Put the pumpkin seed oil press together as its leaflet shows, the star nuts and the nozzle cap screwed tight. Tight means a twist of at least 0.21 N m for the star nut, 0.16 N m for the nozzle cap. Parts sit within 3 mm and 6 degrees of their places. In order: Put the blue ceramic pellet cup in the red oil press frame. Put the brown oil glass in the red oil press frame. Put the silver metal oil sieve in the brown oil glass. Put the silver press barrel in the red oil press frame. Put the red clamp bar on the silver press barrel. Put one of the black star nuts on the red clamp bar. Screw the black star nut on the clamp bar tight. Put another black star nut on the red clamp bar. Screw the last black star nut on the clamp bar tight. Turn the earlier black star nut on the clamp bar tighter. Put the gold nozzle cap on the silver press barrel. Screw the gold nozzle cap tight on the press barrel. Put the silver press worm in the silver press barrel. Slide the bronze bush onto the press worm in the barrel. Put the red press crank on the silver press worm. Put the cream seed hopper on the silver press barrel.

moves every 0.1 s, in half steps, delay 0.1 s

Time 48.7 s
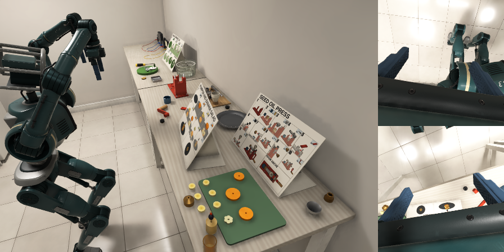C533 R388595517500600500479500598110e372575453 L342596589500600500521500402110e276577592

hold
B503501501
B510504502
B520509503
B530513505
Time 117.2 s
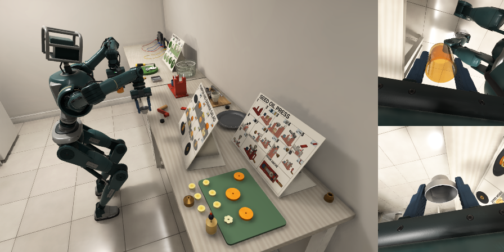C533 R430656530513593465594500533050e389603483 L380647595500600500406500467045e358594667

B500501501
B506502503
B518504508
B531506514
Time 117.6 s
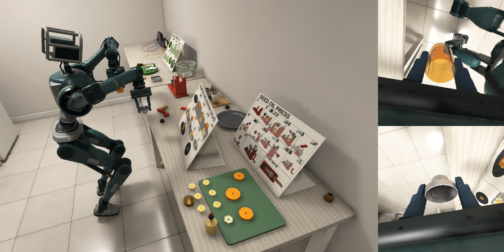C533 R430656531513593465594500534050e390603485 L380646596501600501406501466045e358594668

B542508519
B551511522
B556512525
R501500502498500501500 B558513526
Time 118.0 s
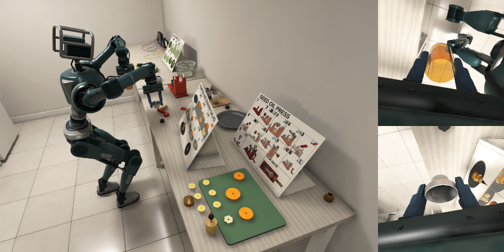C533 R448656548515593466592500539050e410603499 L394647609500600501408501461045e369594680

B558513526
B554512524
B547510521
B537507517
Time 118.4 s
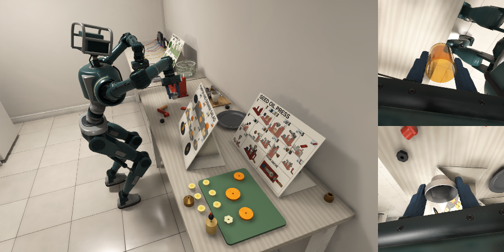C533 R473656574517593466589501546050e438603522 L414647631500600500411500454045e383594699

B526505512
B513503506
hold
R496498498502500499500
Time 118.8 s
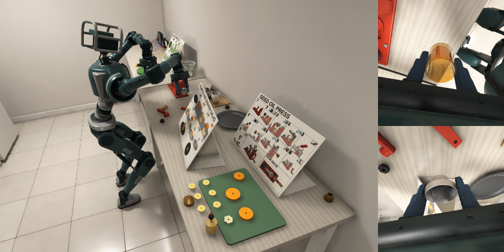C533 R484656587518593467587501549050e452603534 L423647641500600500413500451045e389594708

hold
hold
L501500502
hold
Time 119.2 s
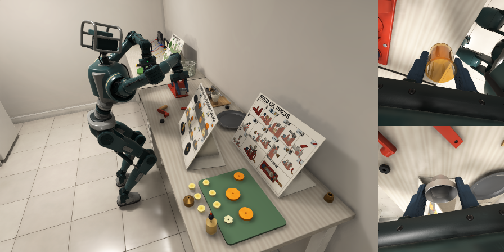C533 R483656586518593467587500549050e451603533 L422647641500600500413501451045e388594708

hold
L513506510500502500500
L530512523500506500500
L549520536500510500500
L563526545500512500500
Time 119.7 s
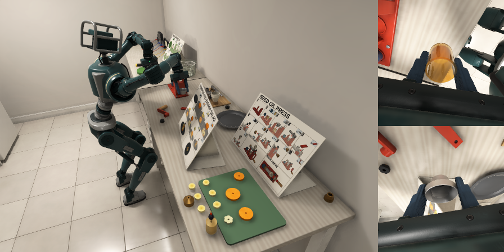C533 R483656586518593467587500549050e451603533 L426648644500600500412500453045e389596709

L567528550500512500500e511530512
L564526549500512500500
L563526551500512500500
L561526549500512497500
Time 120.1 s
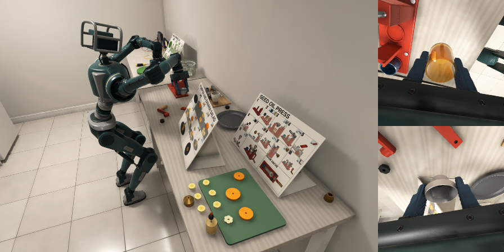C533 R483656586518593467587500549050e451603533 L438653653500600500408500460045e392604712

L551522539500510497500e510518497
L538516524502506499500
L520508510502504499500
hold
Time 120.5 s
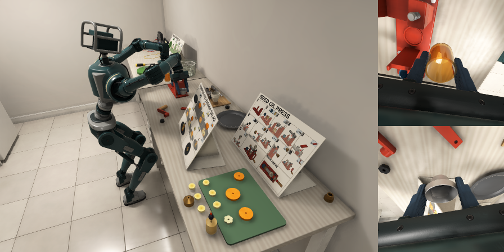C533 R483656586518593467587500549050e451603533 L451659663500600500405500468045e395608712

hold
L500498500
L503500500
L515504506
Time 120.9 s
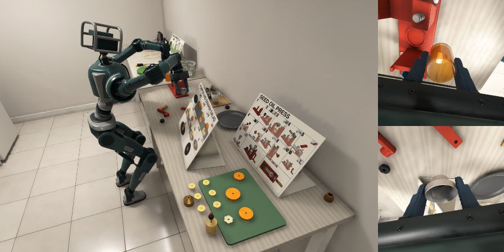C533 R483656586518593467587500549050e451603533 L452659663500600500405501469045e395609712

L531510515
L548516521
L557522527
L555532527500500500500e523520478
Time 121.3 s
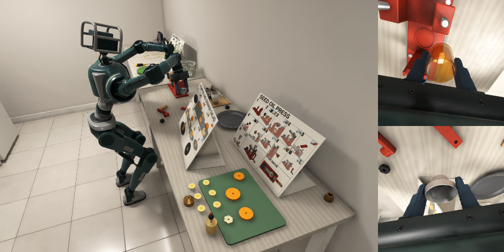C533 R483656586518593467587500549050e451603533 L460662667500600500405500469045e398611709

L546540521
L528554511
L514566505
L504556502
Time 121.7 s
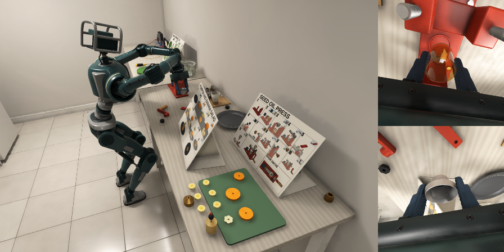C533 R483656586518593467587500549050e451603533 L468671671500600500405500469045e402617705

L501540502
L500520503
L498506501
hold
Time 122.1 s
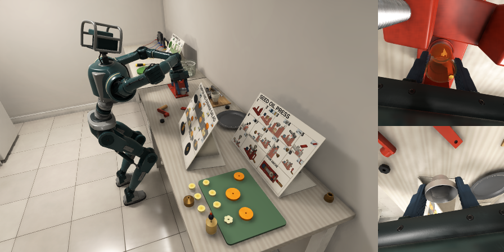C533 R483656586518593467587500549050e451603533 L469680671500600500405500469045e403622706

hold
L500502500
L500508500
L498512501
L498514501
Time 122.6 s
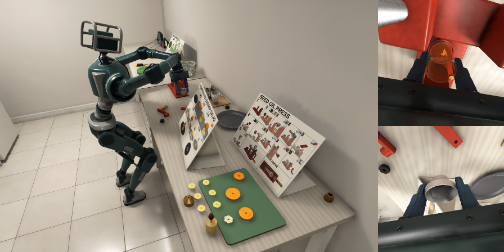C533 R483656586518593467587500549050e451603533 L469681671500600500405500469045e403623707

L500514503
L501510502
L500504500
hold
